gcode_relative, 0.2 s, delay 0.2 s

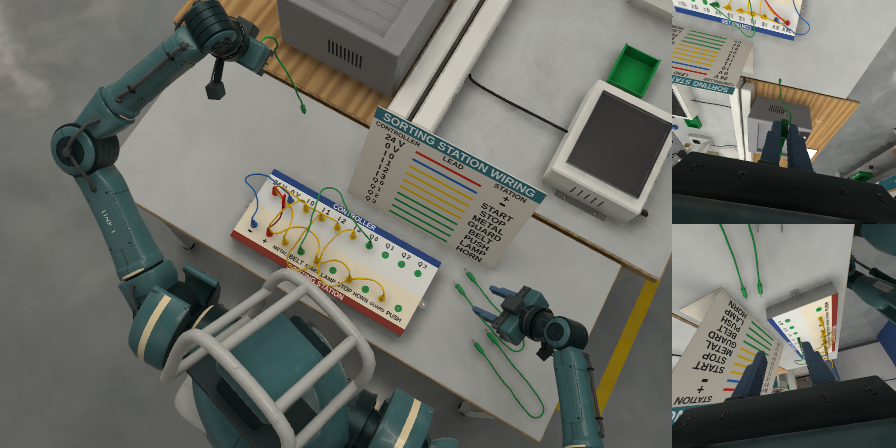R 405 -284 221, 14 63 -76, -98 21 0, 49. L 514 324 531, 36 -2 -93, 4 100 0, 10. Base. Camera 57 -96 1511, 25 13 -96, 49 -87 1

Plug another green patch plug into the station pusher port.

T2 G91 G1 X-1.2 Y0.7 Z3.9 A0.2 B-0.6 C-1.4 S0.1
